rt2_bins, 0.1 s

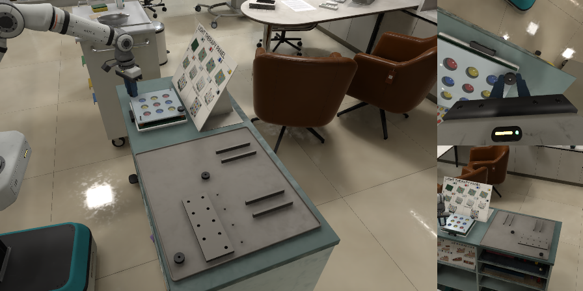R 601 258 72, 0 -1 -100, -61 79 -1, 25. Base. Camera 691 -918 781, 18 73 -66, 97 -22 1

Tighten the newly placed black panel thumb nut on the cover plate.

0 128 128 128 129 129 127 162 128 128 128
